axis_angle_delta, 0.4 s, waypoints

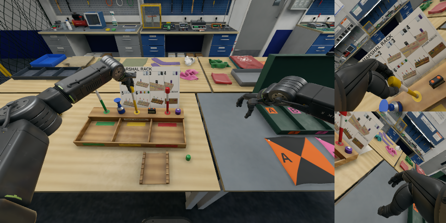R 536 -348 241, 0 0 -100, 100 1 0, 60, tips 12 3 104, 20 76 105, 5 75 105, -9 34 55, -18 32 50. L 708 202 240, 2 -4 -100, -100 -2 -2, 17, tips 13 -21 105, 20 -53 105, 5 -50 105, -8 -36 47, -18 -35 43. Base. Head 0 45. Camera 136 -1 636, 70 0 -71, 0 -100 0

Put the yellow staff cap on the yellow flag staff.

right position: -0.1 0.0 0.0; gripper: 6.0; thumb: 0.0 0.0 0.0; index: 0.0 0.0 0.0; middle: 0.0 0.0 0.0; ring: 0.0 0.0 0.0; little: 0.0 0.0 0.0
left position: 0.0 0.0 -0.6; gripper: 0.2; thumb: 0.1 -1.0 -0.2; index: -0.1 0.8 -0.2; middle: 0.0 0.2 0.0; ring: 0.0 0.0 0.0; little: 0.0 0.0 0.0
base: 0.0 0.0 0.0
